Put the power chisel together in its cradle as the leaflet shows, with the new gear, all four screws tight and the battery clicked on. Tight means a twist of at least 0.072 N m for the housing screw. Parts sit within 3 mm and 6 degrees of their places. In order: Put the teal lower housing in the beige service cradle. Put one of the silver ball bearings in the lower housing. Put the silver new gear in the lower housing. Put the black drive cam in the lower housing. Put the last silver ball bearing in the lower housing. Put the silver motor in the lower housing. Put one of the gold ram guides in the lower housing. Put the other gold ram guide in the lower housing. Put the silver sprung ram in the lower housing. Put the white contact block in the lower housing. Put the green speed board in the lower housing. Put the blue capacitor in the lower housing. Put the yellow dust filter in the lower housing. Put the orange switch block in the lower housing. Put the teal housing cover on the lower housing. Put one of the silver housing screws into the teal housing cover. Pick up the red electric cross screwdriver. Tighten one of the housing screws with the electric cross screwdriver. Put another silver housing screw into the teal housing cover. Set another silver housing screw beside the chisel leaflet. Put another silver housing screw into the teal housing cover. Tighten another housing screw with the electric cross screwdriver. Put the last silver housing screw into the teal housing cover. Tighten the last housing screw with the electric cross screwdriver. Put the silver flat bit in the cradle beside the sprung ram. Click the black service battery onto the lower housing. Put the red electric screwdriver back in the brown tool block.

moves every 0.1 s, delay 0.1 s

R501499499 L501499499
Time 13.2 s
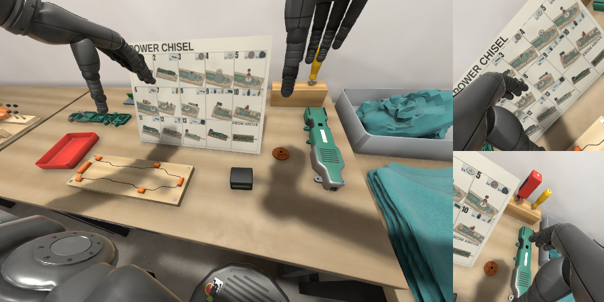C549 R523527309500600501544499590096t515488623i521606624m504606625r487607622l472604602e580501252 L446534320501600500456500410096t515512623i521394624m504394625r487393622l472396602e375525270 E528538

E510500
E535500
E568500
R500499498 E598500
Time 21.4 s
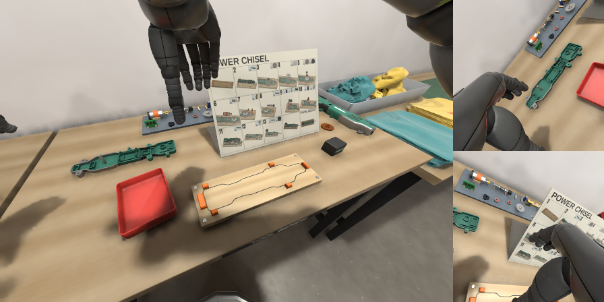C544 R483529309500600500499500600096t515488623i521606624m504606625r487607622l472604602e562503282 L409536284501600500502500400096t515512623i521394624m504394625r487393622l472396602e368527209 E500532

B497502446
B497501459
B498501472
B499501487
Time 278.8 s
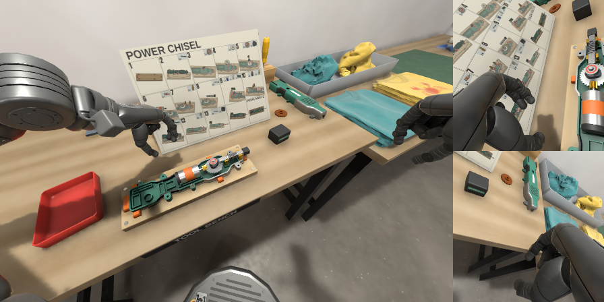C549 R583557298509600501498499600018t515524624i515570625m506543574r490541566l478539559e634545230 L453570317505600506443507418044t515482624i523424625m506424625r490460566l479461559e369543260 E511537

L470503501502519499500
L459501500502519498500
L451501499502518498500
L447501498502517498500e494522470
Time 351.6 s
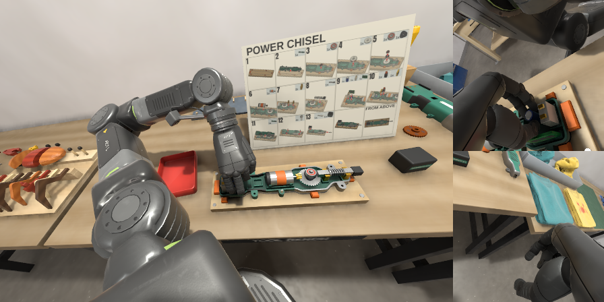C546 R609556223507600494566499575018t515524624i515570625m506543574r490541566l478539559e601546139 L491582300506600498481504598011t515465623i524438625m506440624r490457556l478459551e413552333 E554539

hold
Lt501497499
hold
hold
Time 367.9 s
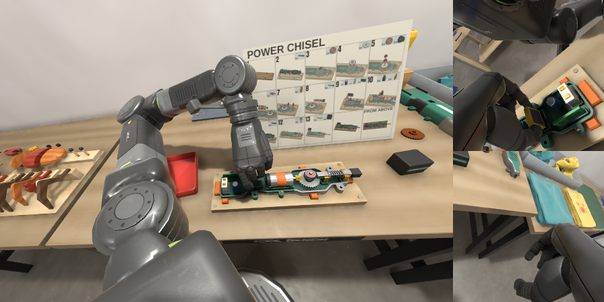C545 R610558223507600494566499575018t515524624i515570625m506543574r490541566l478539559e601546139 L500580303510599502499498600014t516473624i516433625m506455563r490457556l478458551e427553342 E554539

L498503500501502498500
L499501499501501498500
hold
hold
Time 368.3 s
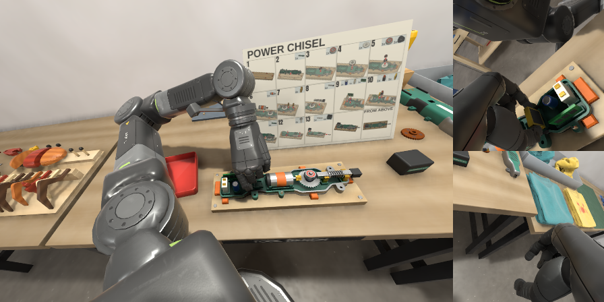C545 R610558223507600494566499575018t515524624i515570625m506543574r490541566l478539559e601546139 L500582303512599502501498600014t516473624i516433625m506455563r490457556l478458551e426553342 E554539

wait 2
L500500499
hold
L500499499
hold
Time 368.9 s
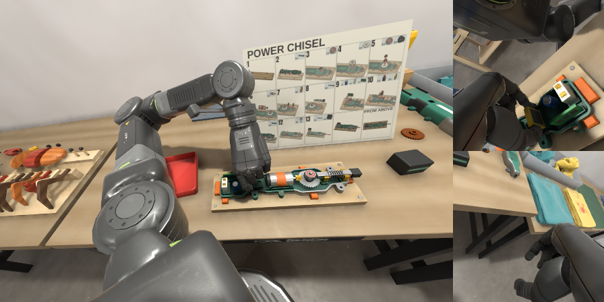C545 R610558223507600494566499575018t515524624i515570625m506543574r490541566l478539559e601546139 L500582303512599502501498600014t516473624i516433625m506455563r490457556l478458551e427553342 E554539

hold
L500500500
L500501500
hold
hold
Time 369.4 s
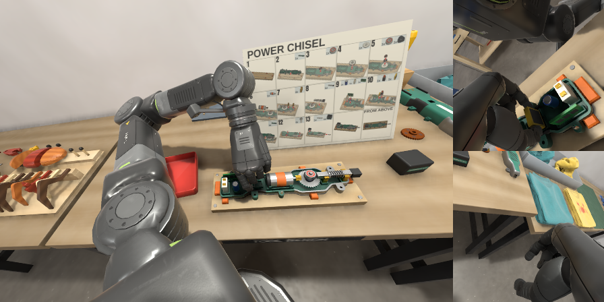C545 R610558223507600494566499575018t515524624i515570625m506543574r490541566l478539559e601546139 L500582303513599502501498600014t516473624i516433625m506455563r490457556l478458551e427553342 E554539

L500500499
hold
hold
hold
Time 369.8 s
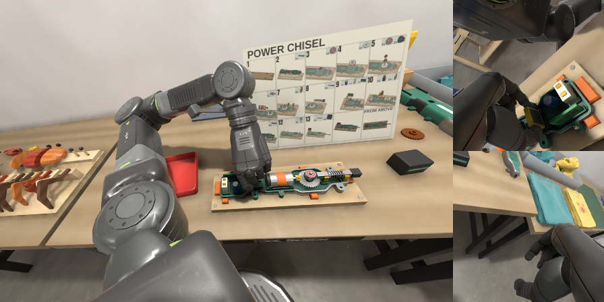C545 R610558223507600494566499575018t515524624i515570625m506543574r490541566l478539559e601546139 L501582303513599502501498600014t516473624i516433624m506455563r490457556l478458551e427553342 E554539

L499500499
L498499499
hold
L499499500
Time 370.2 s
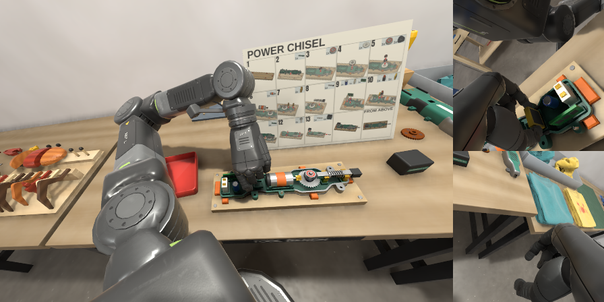C545 R610558223507600494566499575018t515524624i515570625m506543574r490541566l478539559e601546139 L500582303513599502501498600014t516473624i516433625m506455563r490457556l478458551e426553342 E554539

hold
hold
hold
L500498499
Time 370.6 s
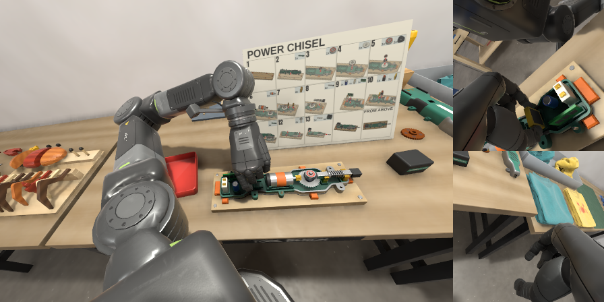C545 R610558223507600494566499575018t515524624i515570625m506543574r490541566l478539559e601546139 L500582303512599502501498600014t516473624i516433625m506455563r490457556l478458551e426553342 E554539

hold
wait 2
L499500500
L499501500
L499501500
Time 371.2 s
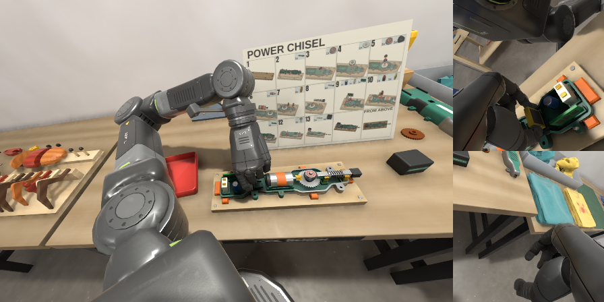C545 R610558223507600494566499575018t515524624i515570625m506543574r490541566l478539559e601546139 L500582303513599502501498600014t516473624i516433625m506455563r490457556l478458551e426553342 E554539

hold
hold
hold
L501499500
hold
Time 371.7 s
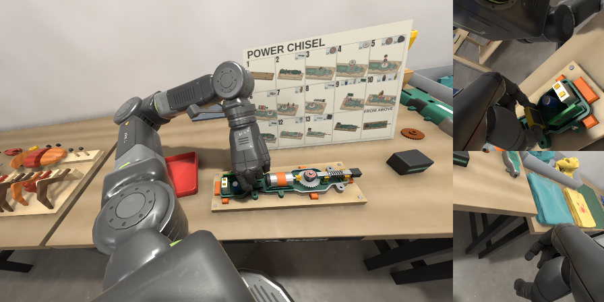C545 R610558223507600494566499575018t515524624i515570625m506543574r490541566l478539559e601546139 L500582303513599502501498600014t516473624i516433625m506455563r490457556l478458551e426553342 E554539

hold
L499500499
L499501498
hold
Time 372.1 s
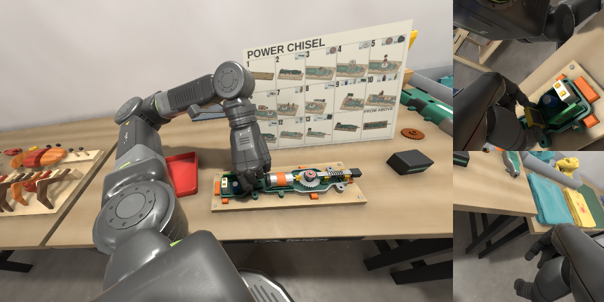C545 R610558223507600494566499575018t515524624i515570625m506543574r490541566l478539559e601546139 L500582303513599502501498600014t516473624i516433625m506455563r490457556l478458551e426553342 E554539

hold
hold
L499500500497500500500t500487497
L499501501495500500500
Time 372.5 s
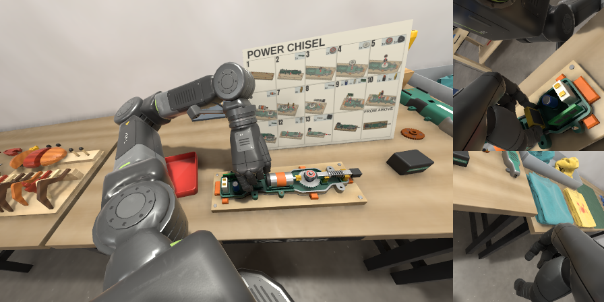C545 R610558223507600494566499575018t515524624i515570625m506543574r490541566l478539559e601546139 L500582303512599501501499600014t516473624i516433625m506455563r490457556l478458551e426553341 E554539

L499502501494500500500
L499501501495500500500
L499500500
L499500499499500500500
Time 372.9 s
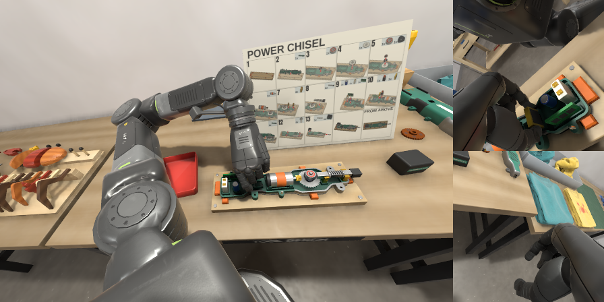C545 R610558223507600494566499575018t515524624i515570625m506543574r490541566l478539559e601546139 L500583303513599494500506600014t515473624i516433625m506455563r490457556l478458551e425553341 E554539

hold
hold
hold
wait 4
L500501499
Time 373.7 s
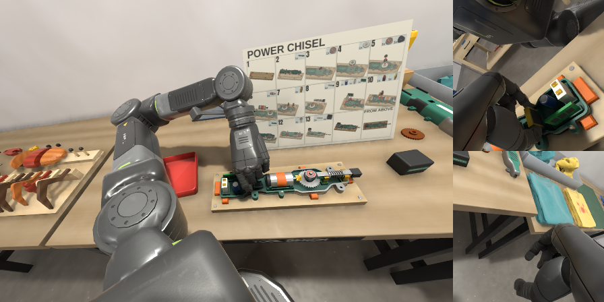C545 R610558223507600494566499575018t515524624i515570625m506543574r490541566l478539559e601546139 L500583303513599494500506600014t515473624i516433625m506455563r490457556l478458551e424553341 E554539

L500502499
hold
hold
Lt501494499i500506499
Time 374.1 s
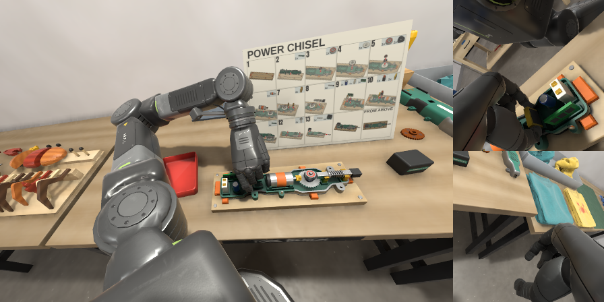C545 R610558223507600494566499575018t515524624i515570625m506543574r490541566l478539559e601546139 L500584303513599494500506600014t515473624i516433625m506455563r490457556l478458551e424553341 E554539

Lt501500500i500501500
Lt500501500i500499500
Lt500502500i500499500
Lt500502500i500498500
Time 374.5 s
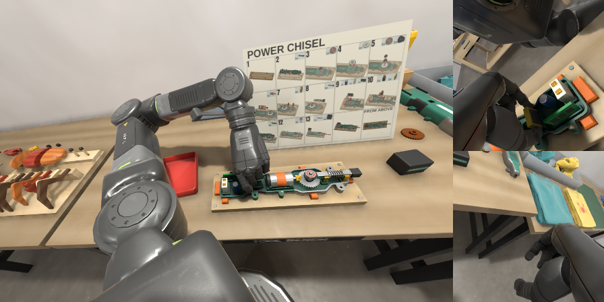C545 R610558223507600494566499575018t515524624i515570625m506543574r490541566l478539559e601546139 L500584303513599494501506600016t515474624i515431625m506455563r490457556l478458551e424553341 E554539

Lt500503500i500497500
Lt500503500
Lt500503500i501500500
Lt500503500
Lt500503500i500501500
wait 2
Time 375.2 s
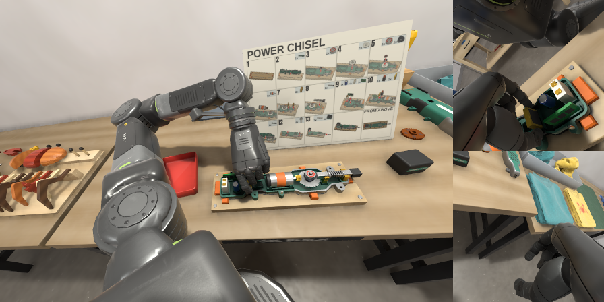C545 R610558223507600494566499575018t515524624i515570625m506543574r490541566l478539559e601546139 L500584303513599494501506600020t515478624i516429625m506455563r490457556l478458551e424553341 E554539

hold
L499496499t500502501
L499491499
L500485499i500499500m500501503r500501502l500501502
L500480499i499498500m500501507r500503504l500501503
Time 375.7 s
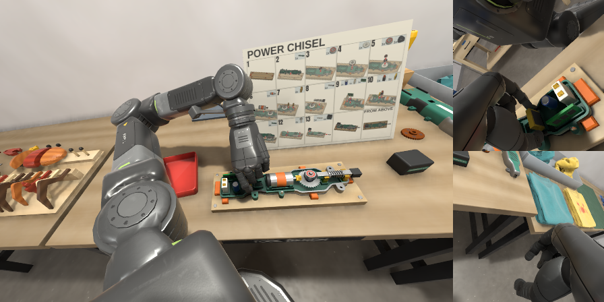C545 R610558223507600494566499575018t515524624i515570625m506543574r490541566l478539559e601546139 L500581303513599494500506600022t515480624i516429625m506456563r490458557l478458551e425553341 E554539

L500476499m500501508r500502506l501502505
L499477499m500500506r500501504l500501503e506494503
L499485500i500499501m500500505l501502503
Lm500500502r500500502l501502503
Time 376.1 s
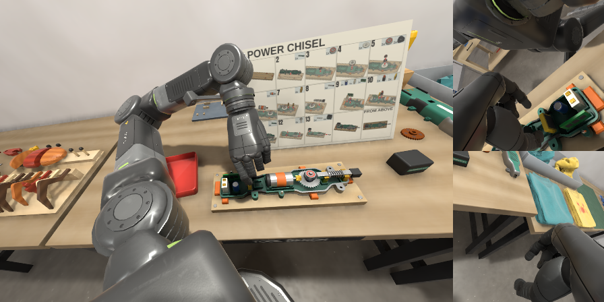C545 R610558223507600494566499575018t515524624i515570625m506543574r490541566l478539559e601546139 L500573303513599494500506600023t515480624i515427625m506457572r490460562l478460556e427551342 E554539

Lm500500502l501501503
Lr500500502
L499499499r500500502 B500500499
Lr500500502l500500501 B501504490
B504510473
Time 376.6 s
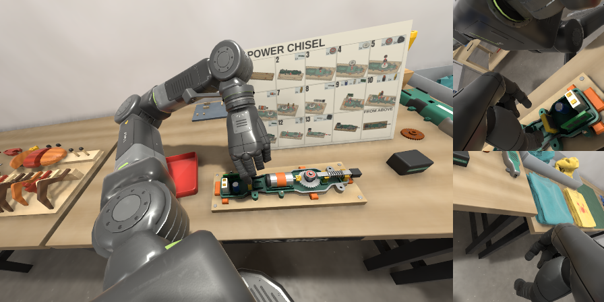C545 R610558223507600494566499575018t515524624i515570625m506543574r490541566l478539559e600546139 L500573303512599494501506600023t515480624i515426626m506457574r490460565l479461559e428551343 E554539

B507516455
B509520443
B509520441
B508519446
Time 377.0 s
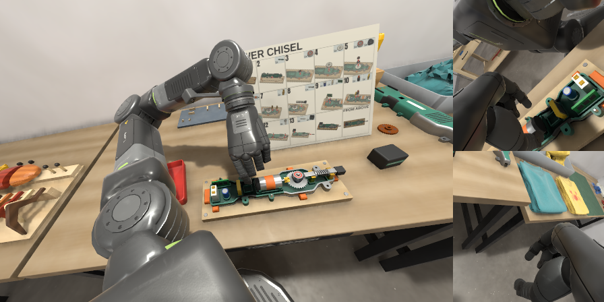C545 R610558223507600494566499575018t515524624i515570625m506543574r490541566l478539559e599546138 L500573303513599494501506600023t515480625i515426626m506457574r490460566l479461560e430552344 E554539

B506515458
B504508475
hold
hold
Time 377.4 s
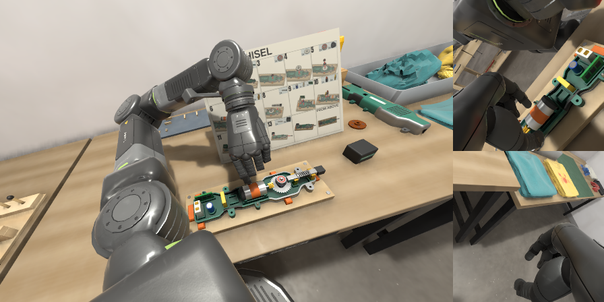C545 R610558223507600494566499575018t515524624i515570625m506543574r490541566l478539559e601546138 L500573303512599494500506600023t515480625i515426626m506457574r490460566l479461560e427551341 E554539

hold
hold
hold
hold
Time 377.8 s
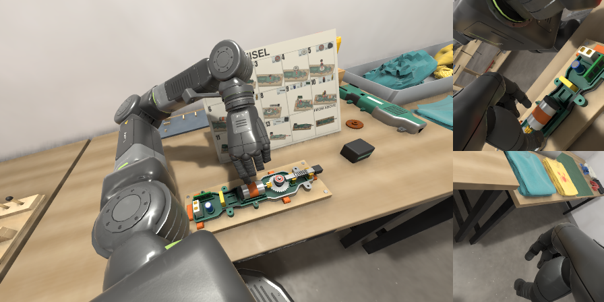C545 R610558223507600495566499575018t515524624i515570625m506543574r490541566l478539559e601547139 L500573303513599494501506600023t515480625i515426626m506457574r490460566l479461560e427552342 E554539

hold
hold
L492499504500495500500t500498500i500502500
L483499509500490500500t500495499i500507499
